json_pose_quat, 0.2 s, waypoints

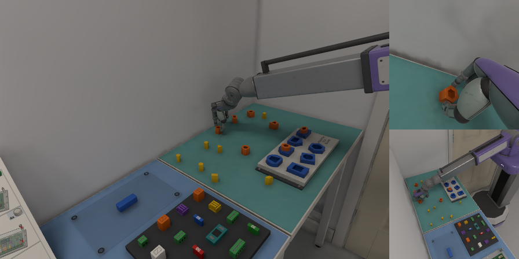R 879 -31 770, 0 1 -100, 92 -39 0, 16, tips 15 23 121, 16 71 123, 6 36 86, -9 31 78, -18 32 70. Base. Camera 280 704 1272, 63 -62 -47, -72 -69 -6
{"arm": {"position": [0.879, -0.031, 0.770], "rotation": [0.002, -0.833, -0.553, -0.002], "gripper": 0.016, "thumb": [0.015, 0.023, 0.121], "index": [0.016, 0.071, 0.123], "middle": [0.006, 0.036, 0.086], "ring": [-0.009, 0.031, 0.078], "little": [-0.018, 0.032, 0.070]}, "base": [0.000, 0.000, 0.000]}

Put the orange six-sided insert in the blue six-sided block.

{"arm": {"position": [0.879, -0.031, 0.769], "gripper": 0.018, "thumb": [0.015, 0.022, 0.122], "index": [0.015, 0.074, 0.123], "middle": [0.006, 0.036, 0.087], "little": [-0.018, 0.033, 0.070]}}
